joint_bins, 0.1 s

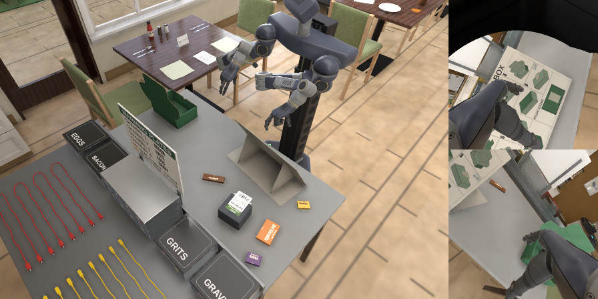R joints 56 58 -59 142 50 -115 34, 349 -201 1002, 5 -17 -98, 96 26 0, 96, tips 15 -12 123, 24 106 124, 7 106 125, -9 40 66, -21 39 59. L joints -54 77 70 141 -55 -116 -101, 347 202 1004, 8 15 -98, -87 50 0, 96, tips 15 12 123, 24 -106 124, 6 -106 126, -10 -40 67, -21 -39 60. Torso joints 551. Base. Camera 1217 895 2035, -40 -53 -75, -80 61 0

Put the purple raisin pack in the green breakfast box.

129 128 128 129 128 128 128 255 128 128 128 128 128 128 128 128 128 128 128 128 128 128 128 127 128 127 129 128 128 128 255 128 128 128 128 128 128 128 128 128 128 128 128 128 128 128 128 124 153 128
